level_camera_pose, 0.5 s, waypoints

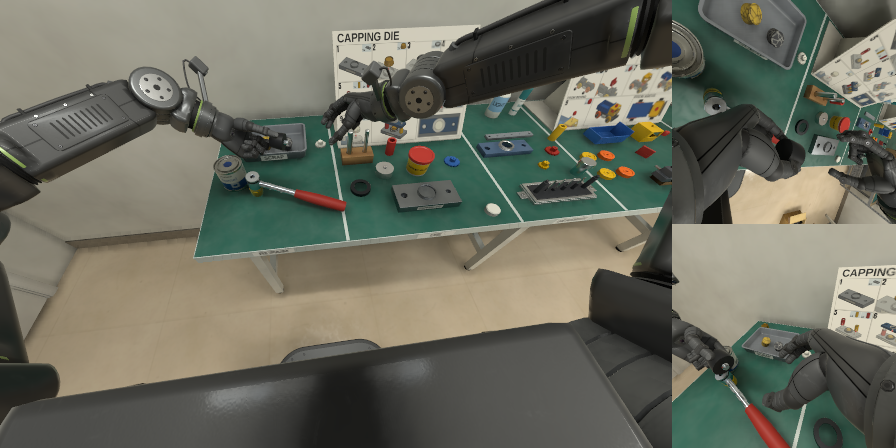R -11 292 426, -69 71 -16, -19 4 98, 52, tips 13 7 105, 20 71 105, 5 72 105, -9 33 56, -18 32 50. L -128 303 410, 98 10 -15, 3 -90 -43, 17, tips 12 -18 105, 12 -58 105, 5 -38 53, -8 -35 47, -18 -35 43. Base. Camera 491, 0 84 55, 100 0 0
R497573357431571484481504598052t500500500i500500500m500500500r500500500l500500500 L468576353598510485503410457017t500500500i500500500m500500500r500500500l500500500 B500500500

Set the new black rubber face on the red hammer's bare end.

R499578355442580489489506599052t500499500 L465575353587536466506425434002t501485497i502516495
